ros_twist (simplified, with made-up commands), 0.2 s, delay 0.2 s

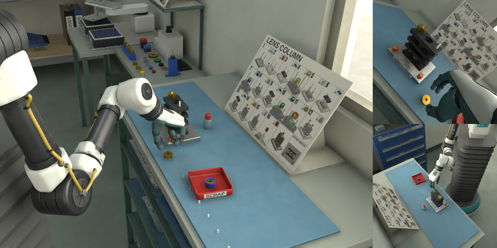R 423 -346 930, 0 0 -100, 82 -58 0, 34, tips 15 22 124, 24 71 125, 6 71 126, -9 40 66, -21 39 60. Base. Camera -526 -709 1593, 82 27 -51, 31 -95 1

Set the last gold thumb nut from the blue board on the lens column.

twist: {linear: {x: 0.003, y: -0.001, z: -0.003}, angular: {x: 0.00, y: 0.00, z: 0.00}}
gripper: {position: 0.034}
thumb: {thumb_x: 0.000, thumb_y: 0.000, thumb_z: 0.000}
index: {index_x: 0.000, index_y: 0.000, index_z: 0.000}
middle: {middle_x: 0.000, middle_y: 0.000, middle_z: 0.000}
ring: {ring_x: 0.000, ring_y: 0.000, ring_z: 0.000}
little: {little_x: 0.000, little_y: 0.000, little_z: 0.000}
cmd_vel: {linear: {x: 0.000, y: 0.000}, angular: {z: 0.00}}
